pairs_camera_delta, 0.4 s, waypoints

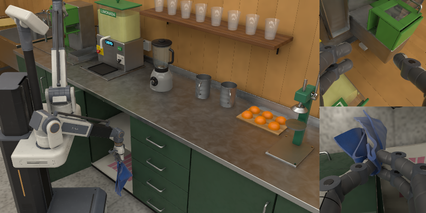R -287 395 2504, -1 87 49, -66 -38 65, 0, tips 0 -4 145, 12 12 147, -12 11 146. L -734 -715 2628, -13 9 99, -56 -83 0, 52, tips 0 36 145, 12 -34 147, -12 -34 146. Camera 2073, 1 -87 -49

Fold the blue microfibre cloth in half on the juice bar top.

R: position x=+0 y=-3 z=-1 thumb thumb_x=+0 thumb_y=+21 thumb_z=-13 index index_x=+0 index_y=-19 index_z=-8 middle middle_x=+0 middle_y=-17 middle_z=-8 | L: position x=+0 y=-2 z=-1 grip=+1 thumb thumb_x=+0 thumb_y=+0 thumb_z=+0 index index_x=+0 index_y=+0 index_z=-1 middle middle_x=+0 middle_y=+0 middle_z=+0
